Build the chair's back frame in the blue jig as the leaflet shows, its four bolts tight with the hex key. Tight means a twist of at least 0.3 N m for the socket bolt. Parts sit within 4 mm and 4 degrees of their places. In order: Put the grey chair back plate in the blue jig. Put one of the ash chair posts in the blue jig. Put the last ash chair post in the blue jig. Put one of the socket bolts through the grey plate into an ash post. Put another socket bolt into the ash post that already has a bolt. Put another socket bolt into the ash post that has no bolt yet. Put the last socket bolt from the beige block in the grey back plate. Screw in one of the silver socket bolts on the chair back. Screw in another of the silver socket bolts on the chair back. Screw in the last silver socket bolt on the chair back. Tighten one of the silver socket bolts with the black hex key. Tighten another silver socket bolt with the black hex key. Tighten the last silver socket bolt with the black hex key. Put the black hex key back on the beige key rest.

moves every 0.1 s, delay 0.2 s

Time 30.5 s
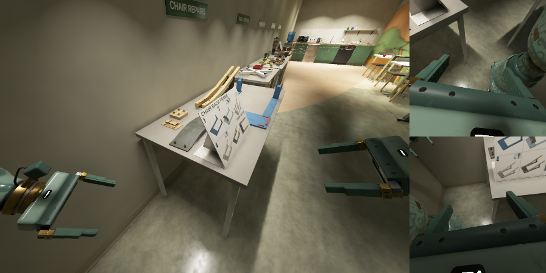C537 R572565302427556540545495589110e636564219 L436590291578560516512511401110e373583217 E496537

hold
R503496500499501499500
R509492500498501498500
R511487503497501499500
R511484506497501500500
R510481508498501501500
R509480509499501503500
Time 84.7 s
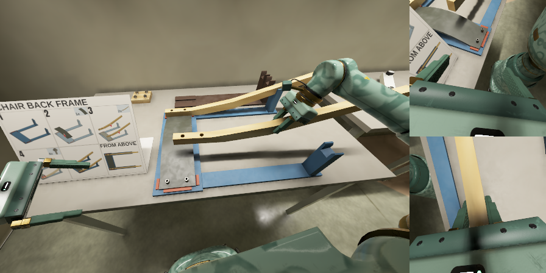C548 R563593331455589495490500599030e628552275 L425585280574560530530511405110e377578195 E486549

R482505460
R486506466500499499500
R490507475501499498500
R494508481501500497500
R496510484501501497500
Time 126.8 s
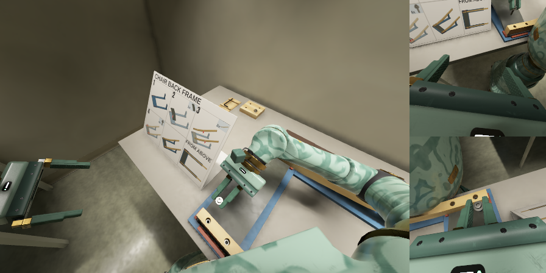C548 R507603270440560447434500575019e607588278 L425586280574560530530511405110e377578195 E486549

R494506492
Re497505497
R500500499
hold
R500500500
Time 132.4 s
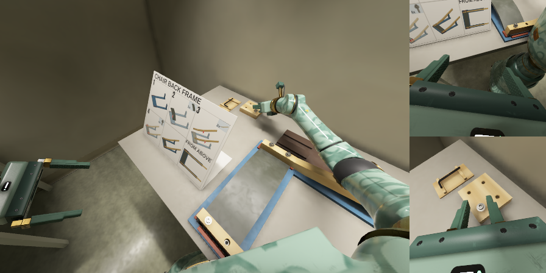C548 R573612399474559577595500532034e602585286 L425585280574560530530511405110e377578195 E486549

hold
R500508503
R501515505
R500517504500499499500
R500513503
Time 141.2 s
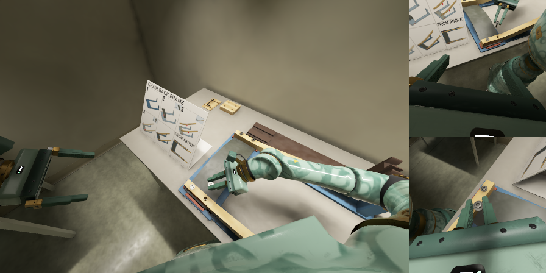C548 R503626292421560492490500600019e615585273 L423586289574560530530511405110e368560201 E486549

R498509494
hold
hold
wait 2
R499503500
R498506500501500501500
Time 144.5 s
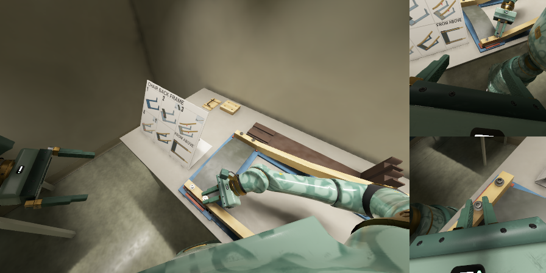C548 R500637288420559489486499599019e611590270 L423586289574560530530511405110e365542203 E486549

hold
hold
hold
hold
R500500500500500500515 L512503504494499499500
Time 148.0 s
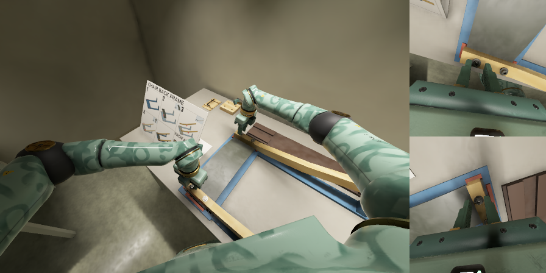C548 R552635373500600501574499568027e585565310 L488633301500600499584499445025e420563283 E486549

R500501499
hold
hold
hold
R502502499499500500493 L498504499500500501495
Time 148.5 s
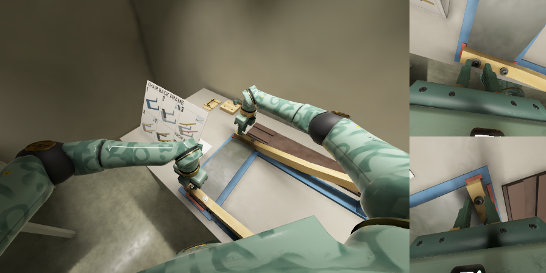C548 R552636373500600501574499568027e585565310 L488633301500600499584499445025e420563283 E486549

R503504498499500500492 L497508499500500502494
R502505498 L498509499
R501505499 L499507499
hold
R500501500500504500490 L500501499500504500490
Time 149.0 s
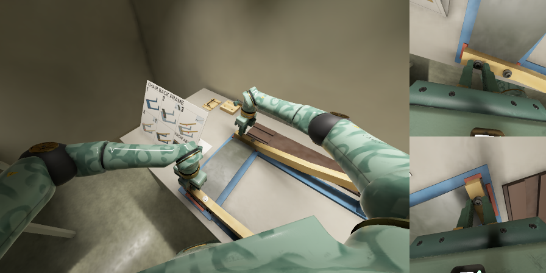C548 R553638372500600500574500568019e585566310 L487636301498600499584501445019e420564282 E486549

R501500500500523500500 L500500500500521500500
R500500500500544500500 L500500500500540500500
R500500500500554500500 L500500499500549500500
R500500500500557500500 L499500499500552500497
R500500500500557499500 L499500499500552500500
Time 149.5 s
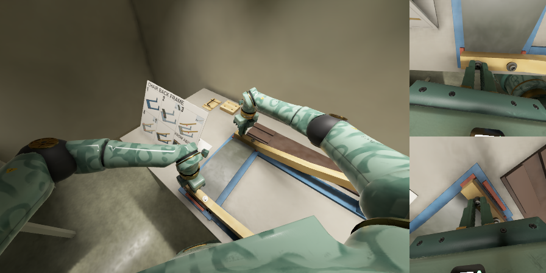C548 R553638372500600500598500521012e584568310 L487637301498600499549500413012e421559284 E486549

R500500500500557499500 L499500499500551500500
R500500500500557500500e500502499 L499500499499552500500
R500500500501557500500 L499500499499552500500
R500500500500556499500e501499500 L499500499500551500500e505489502
R500500500500557499500 L499500499500552500500
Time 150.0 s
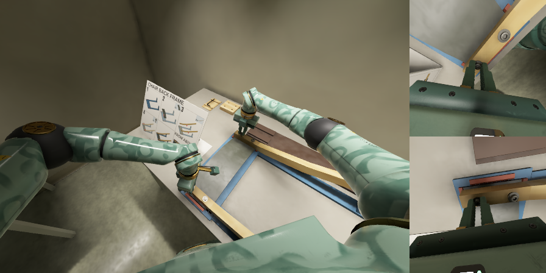C548 R553638372500600500567500426012e584570309 L487636301499600499457499410012e424551287 E486549

R500500500500557500500e500498501 L499500498500552500500
R501500500500557500500 L499500498499551500500
R501500500500557500500e500499500 L499500498499551501500
R501500500500557499500 L499500498500551501500
R501500500500556499500 L499500498500551500500
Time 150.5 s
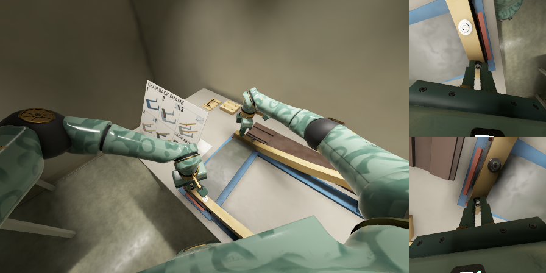C548 R553638372500600499469500405012e584570309 L487636301499600500402499482012e427545289 E486549

R500500500500553499500 L499500498499548500500
R500500500501534500500 L499500498499531501500
hold
R501500500500502500500
hold
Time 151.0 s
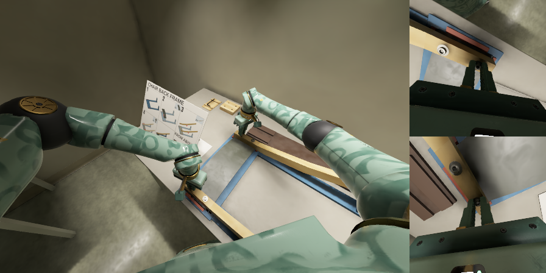C548 R552638372500600500415500448012e583572308 L487637301498600500411499546012e430540289 E486549

hold
L500500500500500500500
hold
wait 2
R500500499500476500515 L499500499500475500507
R500500499500453500507 L499500498500452501500
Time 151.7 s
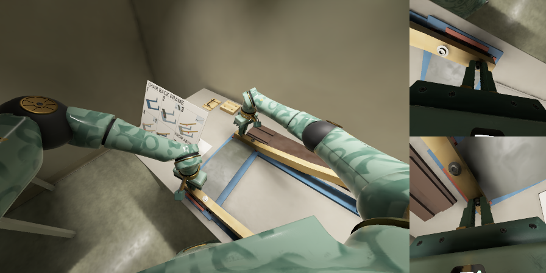C548 R553638373500600499414500448012e583571308 L487637301498600500411499546012e431540289 E486549

R500500499500443500500 L499500499500442501500
R500499500500442500500 L500500500500441500500
R500499500500442500500 L501500500500442500500
R500500499500441500500 L500500500500441501500
R500500499500442501500 L500500500501442501500
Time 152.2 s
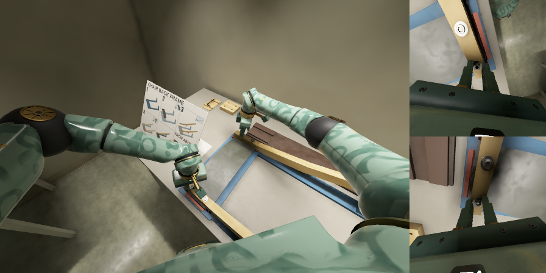C548 R553638372501600499494499400020e584568310 L487637301498600499413498451019e427546288 E486549

R500499499500443501500 L500500500501442500500
R500499499500443500500 L500499499501441500500
R500499499500442500500 L500499499501441500500
R500499499500442500500 L501500500500442501500
R500499499500442500500 L501500500500441500500
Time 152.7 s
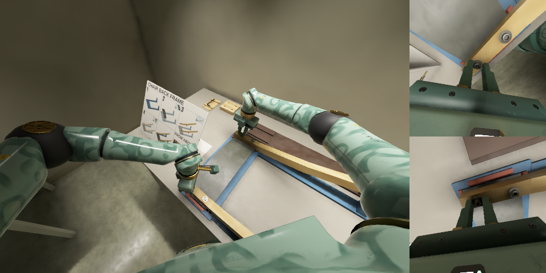C548 R553638372501600500584499446020e585564311 L487637300498600499501499400019e423554286 E486549

R500500499500443500500 L501499500501442500500
R500500499499442500500 L500499500501441501500
R500499500499442500500 L500500500500441501500e496521492
R500499500500442500500 L500500500500442500500
R500500499500442501500 L500500500501442500500
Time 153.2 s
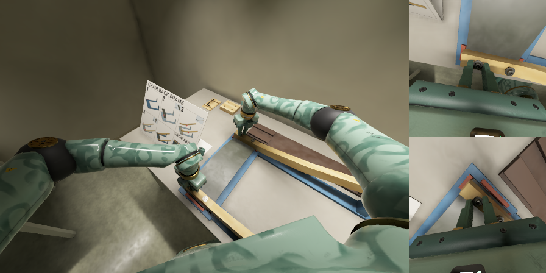C548 R553638372501600499583500556020e585561312 L487637300498600499593501463019e421563283 E486549

R500499499500442501500 L500499500501441501500
R499499499500443500500 L500499499500442500500e500511495
R499499499500442500500 L500500499500442500500e500503498
R499500499499442500500 L500500499501442500500e501499501
R500500498499446500500 L500500500501445501500
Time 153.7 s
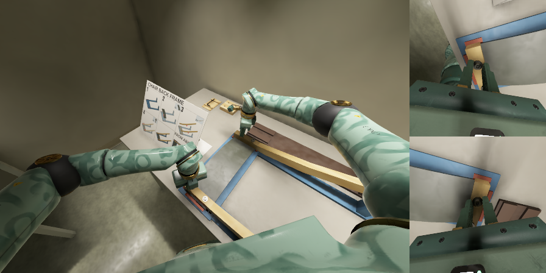C548 R553638373501600500491500600020e585558313 L487637300499600499576502564019e420570279 E486549

R500499499500466500500 L500499500500465500500
R501499499500487500500
hold
hold
R500500499500524500490 L501500499500524500490
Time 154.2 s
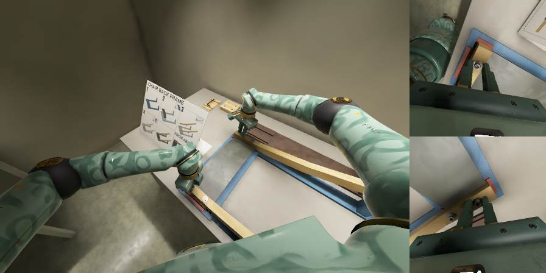C548 R553638372501600500452500588020e585557313 L487637300499600499544501590019e420572279 E486549

R500500499500547500500 L501500499500548500500
R500499499500558500500 L500500499500559500500
R500499499500558500500e501508497 L500500499500558500500
R500499499500559500500 L500500499500559500500
R500500499500558500500 L500500499500558500500
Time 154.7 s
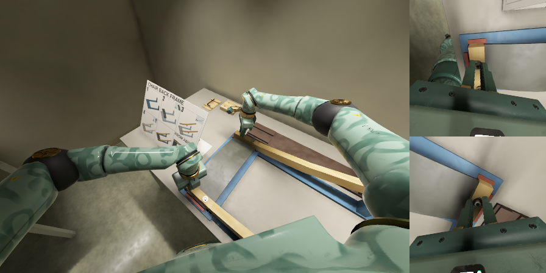C548 R553638372500600500536500593019e585559312 L487637300499600499597502524012e420565282 E486549

R500500499500557499500 L500500499500558500500
R500499499500557499500 L499500499500558500500
R500499499500558500500 L499500499500559500500
R500499499500558500500 L499500498500559500500
R500499499500558499500 L499500498500558500500
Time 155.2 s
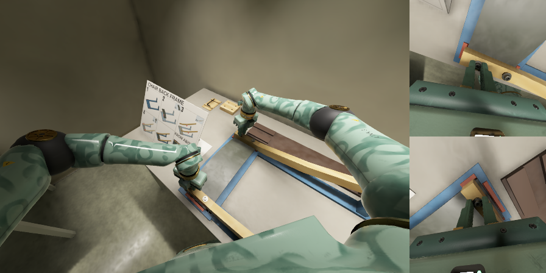C548 R553638373500600499597500525019e585562312 L487637301499600499575501433012e423555286 E486549

R500499499500558499500 L499500498499559500500
R500499499501558499500 L499500498499559500500
R500499499501558500500 L499500498500558500500
R499499499500557500500 L499500498500558500500
R499499499500557500500 L499500498499558500500
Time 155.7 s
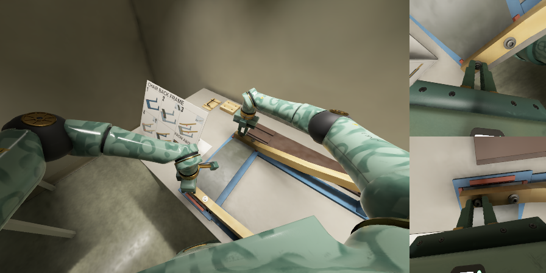C548 R553639372501600500569499428019e585565310 L487637301499600500477500403012e427546288 E486549

R499499499500558500500 L499500498499558500500
R500499499500558500500 L499500498499558500500
R500498499500558500500 L499500498500559500500
R500498500500558500500 L498500498500559500500
R499498500500558500500 L498500497499559500500
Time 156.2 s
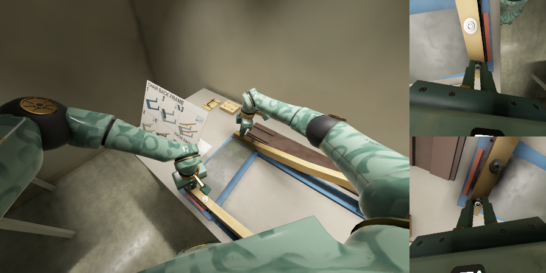C548 R553639372501600499471500404019e584568309 L487637301499600500404499473012e431539289 E486549

R500498500501554500500 L498500497499554500500e506494501
R500498500501534500500 L498500497499534500500
R500498500500512500500 L498500497500513501500
R500498500500502499500
hold
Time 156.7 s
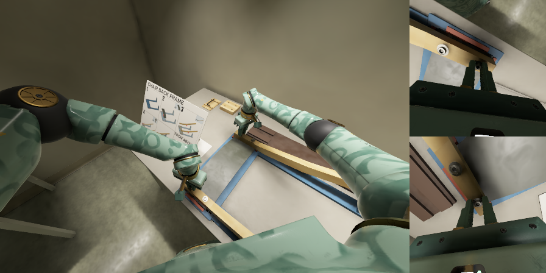C548 R553638372500600499415500448019e584571308 L487636301499600500411499546012e433536290 E486549

hold
L500499499500500500500
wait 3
R500498500501476500500 L499500498499475501507
R500498500500453500514 L498500498499451501500
R500498500500443500500 L499500499500441501500
